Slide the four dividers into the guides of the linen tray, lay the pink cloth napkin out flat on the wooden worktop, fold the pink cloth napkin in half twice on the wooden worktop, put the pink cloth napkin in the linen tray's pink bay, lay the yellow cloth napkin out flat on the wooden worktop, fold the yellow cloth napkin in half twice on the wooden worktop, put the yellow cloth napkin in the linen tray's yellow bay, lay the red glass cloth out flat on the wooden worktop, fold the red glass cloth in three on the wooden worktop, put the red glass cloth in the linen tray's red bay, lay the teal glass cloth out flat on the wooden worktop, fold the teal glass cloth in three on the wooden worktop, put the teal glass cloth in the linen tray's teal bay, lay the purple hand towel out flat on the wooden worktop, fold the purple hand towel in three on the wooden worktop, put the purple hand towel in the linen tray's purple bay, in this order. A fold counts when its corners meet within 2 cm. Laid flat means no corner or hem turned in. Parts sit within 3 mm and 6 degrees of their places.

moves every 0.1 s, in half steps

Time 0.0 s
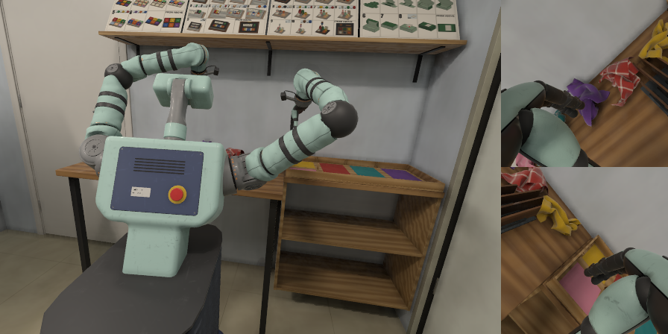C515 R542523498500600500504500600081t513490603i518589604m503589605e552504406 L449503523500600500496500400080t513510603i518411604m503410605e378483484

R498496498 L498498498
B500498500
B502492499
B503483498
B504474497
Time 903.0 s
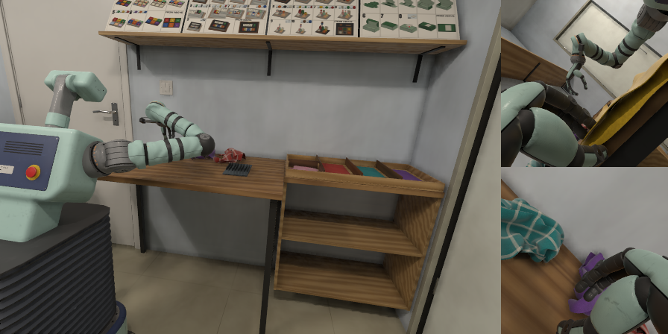C515 R396550563503597525514475596033t513516605i518562605m503562605e452542497 L287585568575564484437577513018t513475605i518444606m503444605e234604516

L500494498t501485495i499512496m500507497
L500494498t502480493i499515495m500508497
L500494498t501485494
L500494498t501490496
L500494498t501490496m501504499
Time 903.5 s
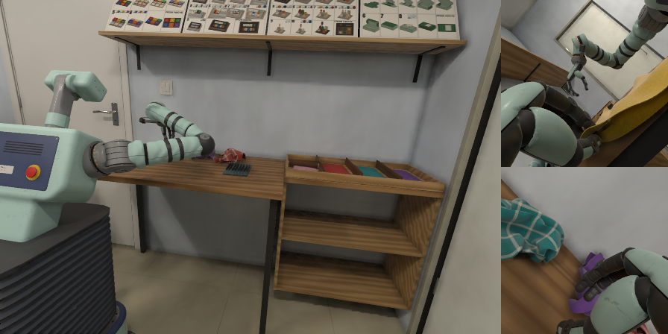C515 R396550563503597525514475596033t513516605i518562605m503562605e452542497 L287583568575564484437577513002t514464602i517450604m503450603e233604516

Li500511496
L502494498
L502494498t501489495i499511496m500504499
hold
Lm500504499
Lt501488495i500511496m500504499
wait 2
Lt501487495m500505499
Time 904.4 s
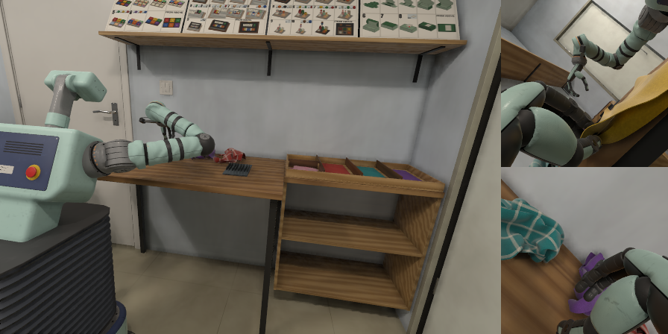C515 R396550563503597525514475596033t513516605i518562605m503562605e452542497 L287583568575564484437577513000t514465602i517452604m503452604e233604517

hold
Li499511496m500505498
Lt501486494i499512496
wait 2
L502494498500500502500t502485494i500512495m501505498
L502490498500500504500
L502486498501500506500
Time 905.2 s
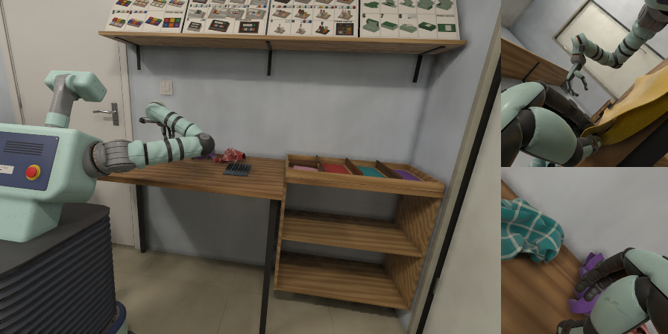C515 R396550563503597525514475596033t513516605i518562605m503562605e452542497 L287582568574566484436575513000t513465603i517452605m504453604e233603517

L504482498503500508500i500513495
L504480498503502508500
L505480495503502508500m500505498
L505480495503500510500t502485493e502490516
L506480497501498512500
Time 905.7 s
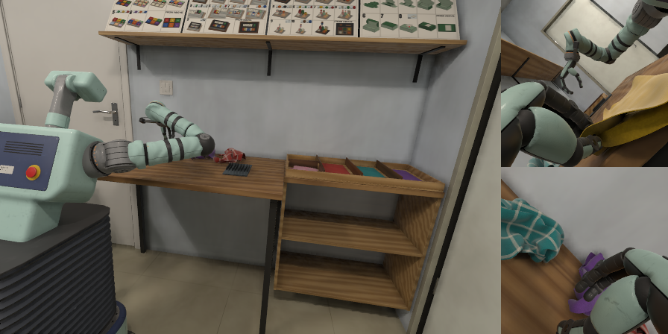C515 R396550563504597525514475596033t513516605i518562605m503562605e452542497 L288578568568572485429569516000t513465603i517453605m504453605e232600520

L506482497502500514500m500506498
L505480495503500512500
L506482497503500512500t502484493
L506484497503500512500i500513495
L504484498503500510500
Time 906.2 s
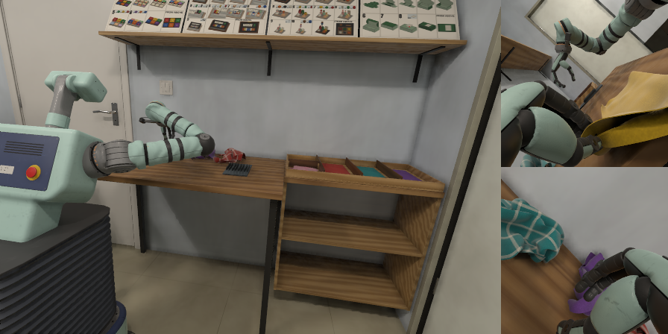C515 R396550563504597525514475596033t513516605i518562605m503562605e452542497 L289574568558580488422560517000t514466603i517453605m504454605e230595523

L502488496501500508500
L502492496t501483493m500506497
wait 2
Li499513494
L502496498
L506488497502500504500
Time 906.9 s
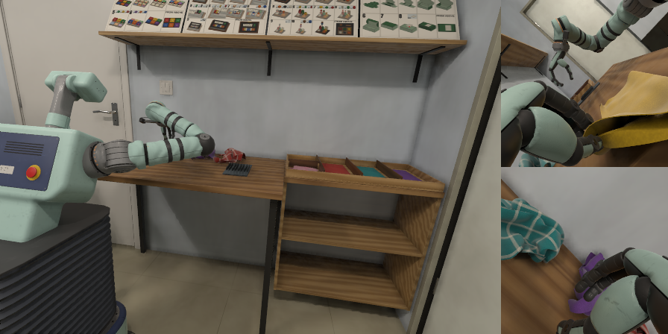C515 R396550563504597525514475596033t513516605i518562605m503562605e452542497 L290573567556582488420557517000t514466604i518454605m503454605e229593524

L512480497503500512500
L517472494504500518500
L523466493505500522500
L525464493505500522500
L527464491507498521500
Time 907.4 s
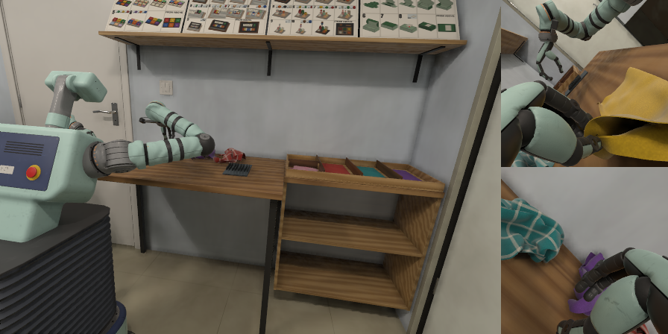C515 R396550563504597525514475596033t513516605i518562605m503562605e452542497 L295565567540591491411541520000t513465603i519454605m503455604e228583531

L529466490507498523500
L531470490507500523500
L533472490507500521500e524458531
L537474491504500520500
L539478489504500520500
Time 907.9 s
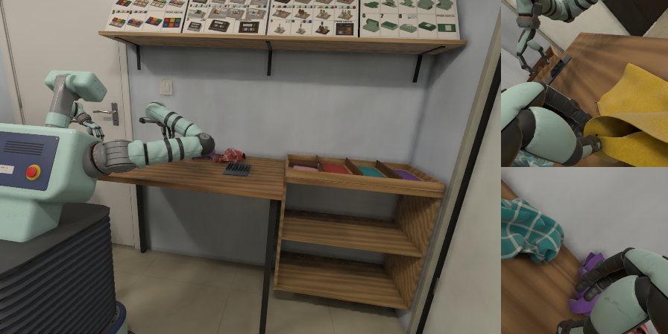C515 R396550563504597525514475596033t513516605i518562605m503562605e452542497 L304559565519598496404520521000t512465603i519454605m503455604e232570539

L539480487505500522500i498512495
L539480489505500522500
L539484491506500519500
L537488490506500519500t503483493
L537492490505500522500
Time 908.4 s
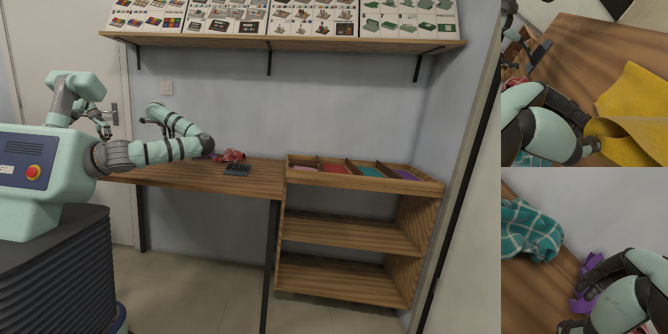C515 R396550563504597525514475596033t513516605i518562605m503562605e452542497 L314555562498600501402498522000t512465603i518454605m503455604e240557546

L539498489505500522500
L541502487507500521500i498513495
L541504489507500521500e551476518
L541504491505500522500t503482492i499513494e554478516
L539506489505500522500m500506498e552476512
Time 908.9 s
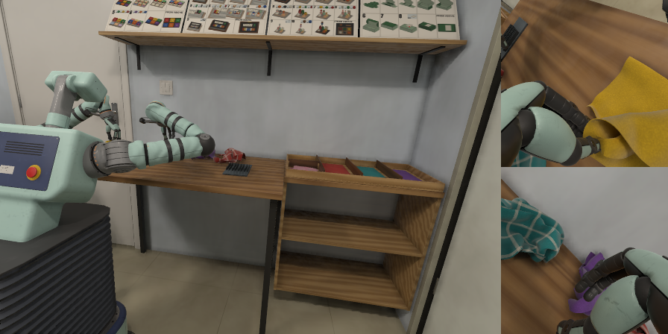C515 R396550563504597525514475596033t513516605i518562605m503562605e452542497 L325557560476597505405476521000t511465604i517455605m503455604e253548551

L537510488507500521500i500513494e550476510
L535516488506500519500e547484508
L531520490504500520500e547490506
L529522490504500520500m501505497
L527522491506500517500
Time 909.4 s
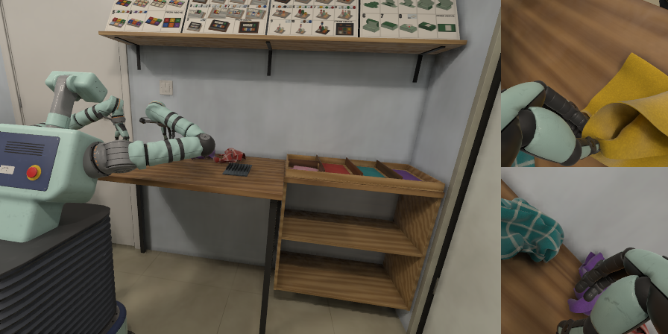C515 R396550563503597525514475596033t513516605i518562605m503562605e452542497 L334563558457590510412456520000t510465604i516455605m503456605e266542552

L523518491506500513500
L517516494503500510500
L507508495
hold
hold
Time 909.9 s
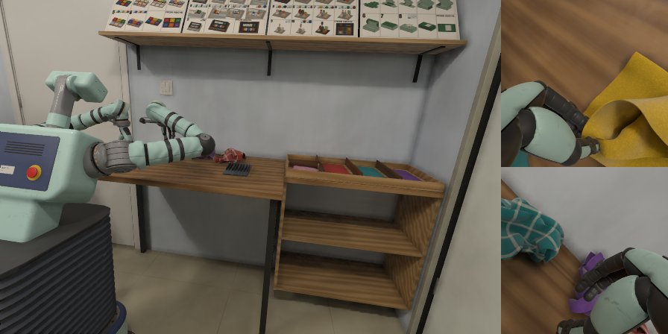C515 R396550563503597525514475596033t513516605i518562605m503562605e452542497 L337566557452587511415450519000t510465604i516455605m503455605e271541553

hold
hold
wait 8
L502502498500500502500
L506508497501500506500
L508512497501500508500
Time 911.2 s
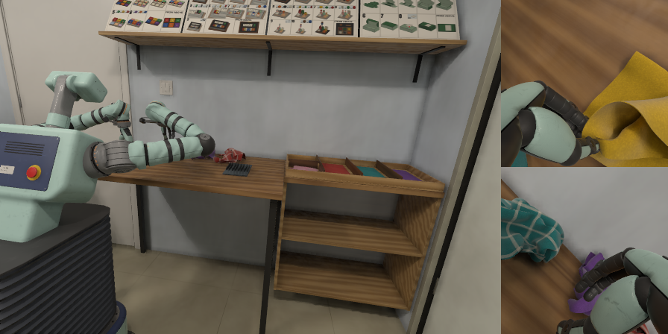C515 R396550563503597525514475596033t513516605i518562605m503562605e452542497 L338567557450586512416449519000t510465604i516455605m503455605e272541553

L508516497501500508500
L508518497503500508500
L507518495503500508500
L507520495501498508500
L508520497501498508500
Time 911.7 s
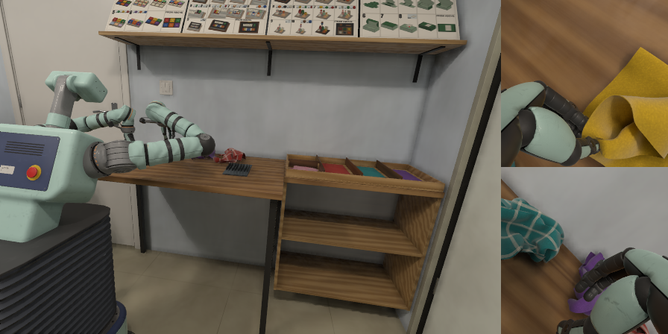C515 R396550563503597525514475596033t513516605i518562605m503562605e452542497 L340573557443581512421442517000t510465604i516455605m503455605e277542552

L508518497
L508516497502500504500
L506514497
L504512498500502502500
L500506500
